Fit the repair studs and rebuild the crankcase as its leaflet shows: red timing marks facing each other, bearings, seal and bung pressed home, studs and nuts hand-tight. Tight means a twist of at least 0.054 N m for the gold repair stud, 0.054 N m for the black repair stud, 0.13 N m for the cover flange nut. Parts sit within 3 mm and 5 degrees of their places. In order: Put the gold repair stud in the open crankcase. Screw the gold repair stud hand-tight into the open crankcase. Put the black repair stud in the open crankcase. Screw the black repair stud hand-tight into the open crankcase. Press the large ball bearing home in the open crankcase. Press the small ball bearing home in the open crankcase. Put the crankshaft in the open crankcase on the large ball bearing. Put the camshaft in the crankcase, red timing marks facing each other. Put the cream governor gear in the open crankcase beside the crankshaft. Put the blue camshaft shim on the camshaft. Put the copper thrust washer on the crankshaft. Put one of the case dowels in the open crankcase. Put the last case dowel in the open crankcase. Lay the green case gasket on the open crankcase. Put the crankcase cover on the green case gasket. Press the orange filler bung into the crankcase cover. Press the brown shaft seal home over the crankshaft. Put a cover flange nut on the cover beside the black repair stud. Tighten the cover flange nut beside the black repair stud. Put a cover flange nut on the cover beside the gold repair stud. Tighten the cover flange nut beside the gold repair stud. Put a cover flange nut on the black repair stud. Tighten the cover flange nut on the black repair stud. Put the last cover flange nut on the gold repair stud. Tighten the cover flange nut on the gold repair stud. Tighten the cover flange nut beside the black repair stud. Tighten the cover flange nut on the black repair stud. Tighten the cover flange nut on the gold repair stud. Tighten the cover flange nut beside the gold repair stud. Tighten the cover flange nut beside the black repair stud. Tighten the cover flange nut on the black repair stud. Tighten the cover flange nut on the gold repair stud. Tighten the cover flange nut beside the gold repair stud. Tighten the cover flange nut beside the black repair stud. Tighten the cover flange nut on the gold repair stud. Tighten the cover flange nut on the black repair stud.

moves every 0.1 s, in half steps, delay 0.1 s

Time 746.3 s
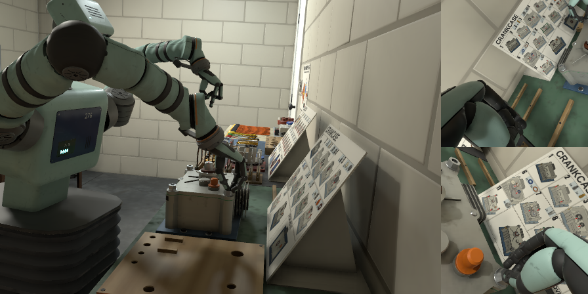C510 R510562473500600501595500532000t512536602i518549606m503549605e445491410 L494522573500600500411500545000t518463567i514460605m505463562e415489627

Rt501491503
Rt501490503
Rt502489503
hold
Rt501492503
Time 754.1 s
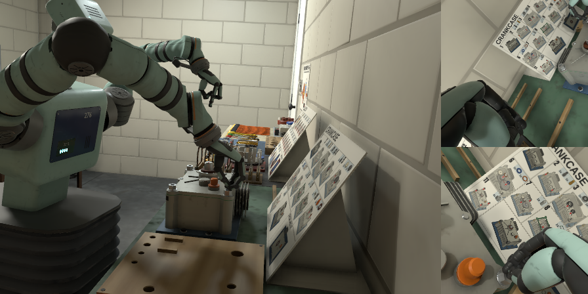C510 R509561474500600501600500503000t512547597i518537600m504544602e447488416 L494521573500600500411500545000t518463567i514460605m505463562e415489627

R498498496500482500500i501515506m500508505e497508482
hold
Rt500489503
R498506494i498501500
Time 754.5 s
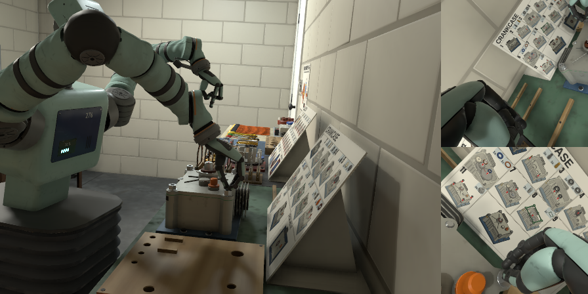C510 R510561474500600501599500490001t513534604i520548605m503547604e447486419 L494522573500600500411500545000t518463567i514460605m505463562e415489627

hold
hold
Rm500499499
Rm500498499
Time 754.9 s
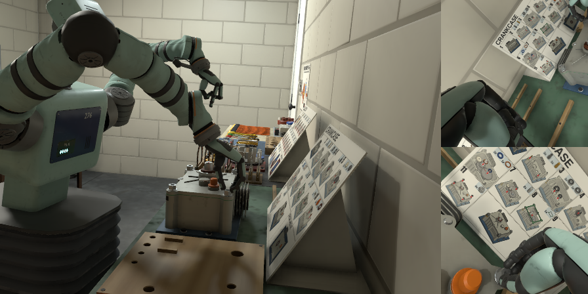C510 R510561473500600501599500490009t512529604i518549605m503551606e447486419 L494521573500600500411500545000t518463567i514460605m505463562e415489627

L498498496
hold
Rt500501500
hold
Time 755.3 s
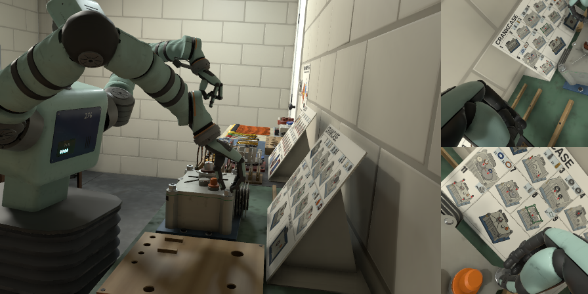C510 R510561473500600501600500490009t512529604i518549605m503550605e447486419 L494522573500600500411500545000t518463567i514460605m505463562e415489627

hold
hold
hold
hold
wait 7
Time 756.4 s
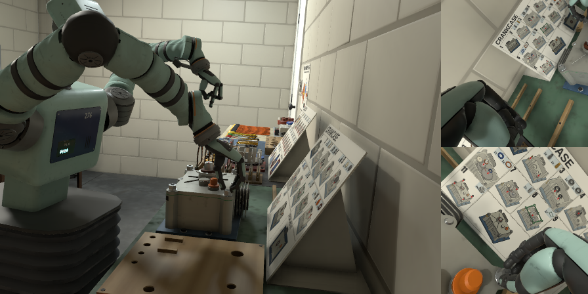C510 R510561473500600501600500490008t512529604i518549605m503550605e447486419 L494522573500600500411500545000t518463567i514460605m505463562e415489627

hold
hold
hold
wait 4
R498500498t500494500i500506500m501505500
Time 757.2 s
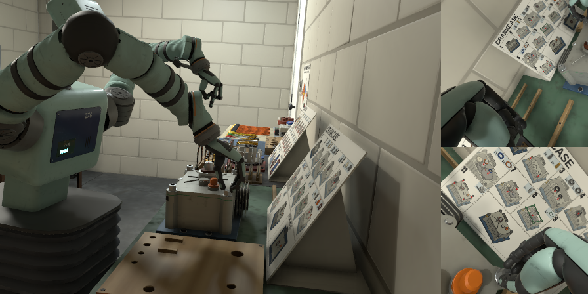C510 R510561473500600501600500490008t512529604i518549605m503550605e447486419 L494522573500600500411500545000t518463567i514460605m505463562e415489627

R498498498500492500500t500492500i500509500m501508500
R498496498500462500500
R498494496500428500500m500504500
R496496494500412498500i500501500
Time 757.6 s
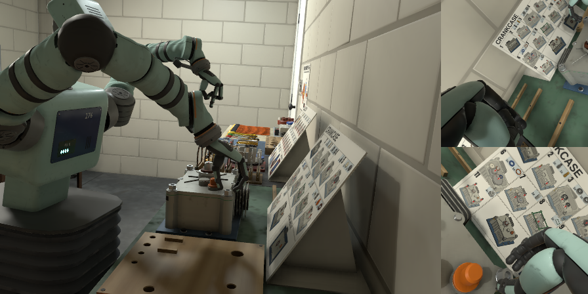C510 R510561474499600500599501511023t512522604i518557605m504557605e446488416 L494522573500600500411500545000t518463567i514460605m505463562e415489627

R496500494502410498500
R500504496502410500500
R502504498502416500500
R502504498504448498500
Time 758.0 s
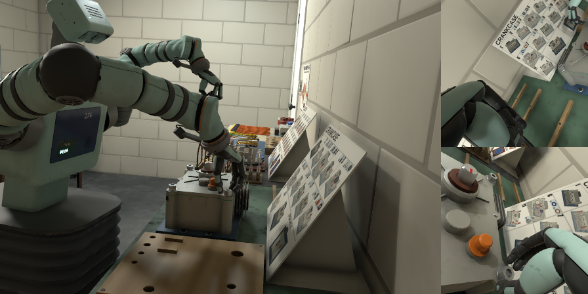C510 R509562473499600499571501571024t512521604i518557605m503558605e445500404 L494521573500600500411500545000t518463567i514460605m505463562e414489627

R500504498502482500500
hold
hold
hold
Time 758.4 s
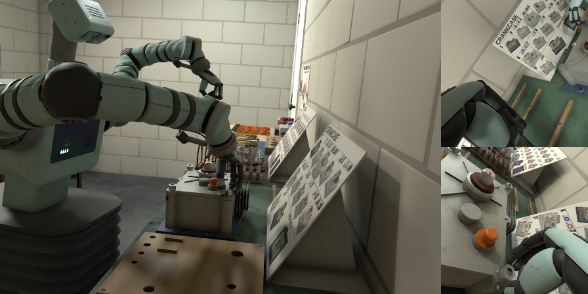C510 R510563473499600500559501581024t512521604i518557605m503558605e446507402 L494522573500600500411500545000t518463567i514460605m505463562e414489627

hold
R498498498500466500500t500501500i500499500m500498500
R498498496500430500500t501505499i500498499
R498500496502418500500t500501500i500499500
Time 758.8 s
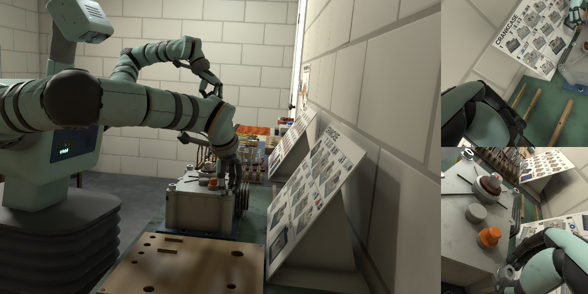C510 R510563472499600499544501590023t512522604i518557605m503557605e447509402 L494522573500600500411500545000t518463567i514460605m505463562e415489627

R498498498502424500500t501506499i500497500
R496498500500454500500t501511497i500494499m500497499
R496498500500484500500t500498500i500500501m500501500
Rt499496501m500501500
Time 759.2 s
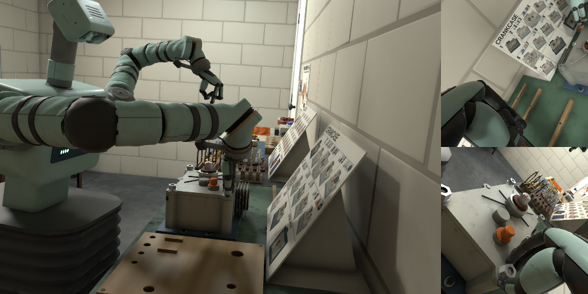C510 R510563472499600500500500600013t514528603i518553604m504555605e452519408 L494522573500600500411500545000t518463567i514460605m505463562e414489627

Ri500503501
hold
hold
R498498500498546500500t500505500i500494500m500495500e482472477
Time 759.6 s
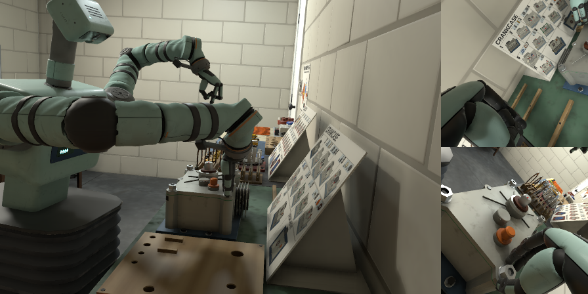C510 R510563472499600500500500600021t513523604i518556606m503556605e452519408 L494522573500600500411500545000t518463567i514460605m505463562e414489627

R498498500498594498500
R496498498500606498500t500505500i500494500
R496498498502604498500i500498500e474398506
R498494500502602498500t502515495i499489496m500496498
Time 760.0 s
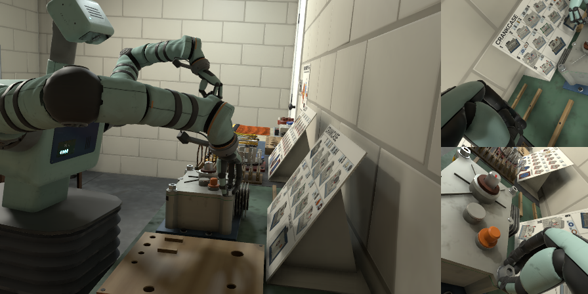C510 R510563472499600499568501573013t512526605i518551606m503552605e446502404 L494521573500600500411500545000t518463567i514460605m505463562e414489627

R498488502502600500500t504529487i498480491m500491496
R498488502502570498500t505534482i498476488m501488495
R500494496500528498500t503528485i498482491m501490496
Rt504514492i498491495
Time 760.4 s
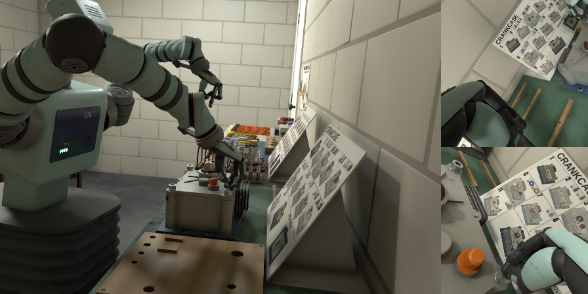C510 R509561473500600501595500531000t513549596i517534599m504544602e444488411 L494522573500600500411500545000t518463567i514460605m505463562e415489627

R500498496t500477512i501516508m500507505
R496496498500500500500i501517508
hold
Ri500509503
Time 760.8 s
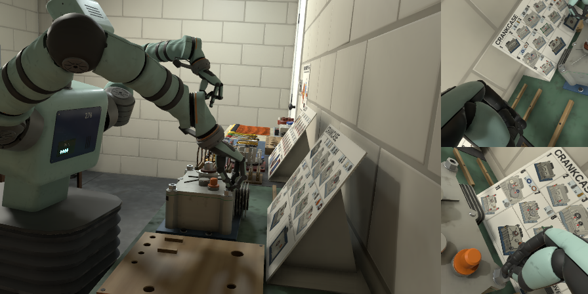C510 R510560473500600501595500531000t511539602i518544604m503547604e444488412 L494521573500600500411500545000t518463567i514460605m505463562e415489627

hold
Ri500502500
Rt500499500
hold
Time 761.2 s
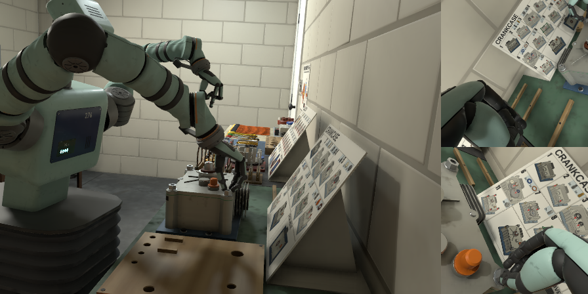C510 R510561473499600501595500531006t513530605i518549605m504549606e444488412 L494522573500600500411500545000t518463567i514460605m505463562e415489627

Ri500499500
R498502500t500494500i500505500m500505499
R498500500t500492500i500507500m500507499
R498498498
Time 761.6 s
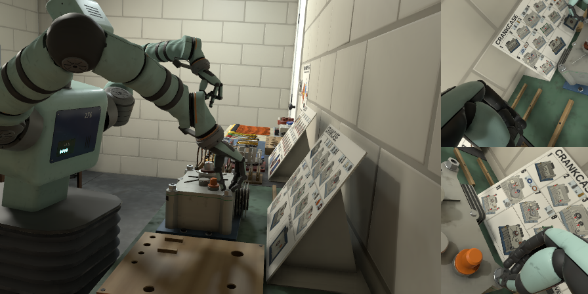C510 R510561473499600501595500531011t513528605i518551605m504552605e444488412 L494522573500600500411500545000t518463567i514460605m505463562e415489627

hold
hold
hold
R498496500500492500500
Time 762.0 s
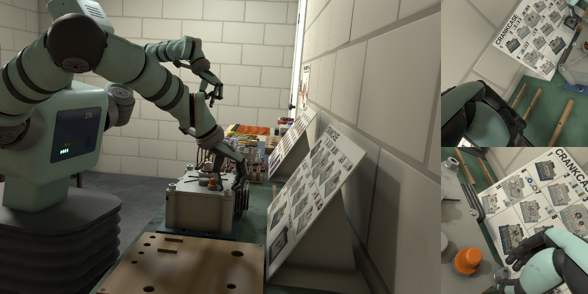C510 R510561473499600501595500531022t513522605i518556605m504557605e444488412 L494522573500600500411500545000t518463567i514460605m505463562e415489627

R498500498500456500500
R498506498500418500500e506592443 Le506500500
R500508494500400500500e514630443
R499510492502400500500e520616475
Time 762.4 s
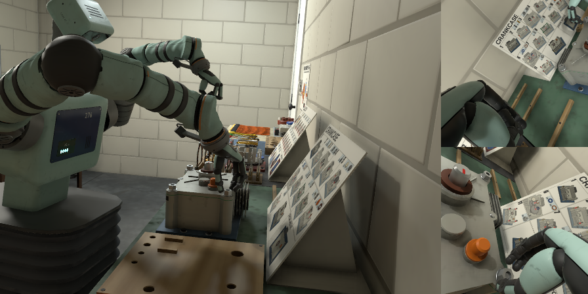C510 R510562473499600499574502567022t513522605i518556605m504557605e445497406 L494522573500600500411500545000t518463567i514460605m505463562e415489627

R498504498504434498500
R496498502504474498500
hold
hold
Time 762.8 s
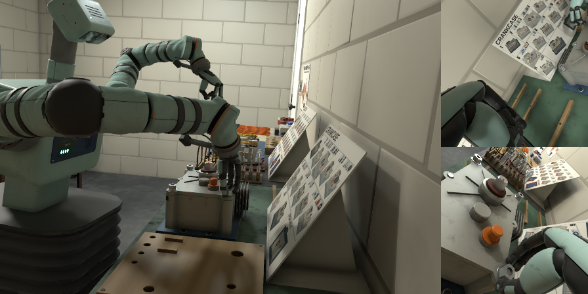C510 R510563472500600500542500591022t513522605i518556605m504557605e447513402 L494522573500600500411500545000t518463567i514460605m505463562e414489627

R498498498500502500500t500503500i500498500m500498500 L498498498
R500498496500512502500t500506500i500495500m500496500
R498498498498546502500m500496500
R496496500498582500500t500505500i500495500m500496500
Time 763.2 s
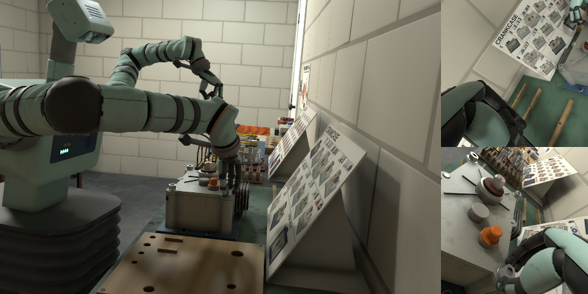C510 R510563472499600500550500586016t513525605i518554605m504554605e447512402 L494522573500600500411500545000t518463567i514460605m505463562e415489627

R496498500500596498500t500505500i500495500m500496500
R496498500500594498500t501505500i500495500m500496500
R500498500502562498500t501507498i499496499m500498500
Rt502522491i498485494m500491496
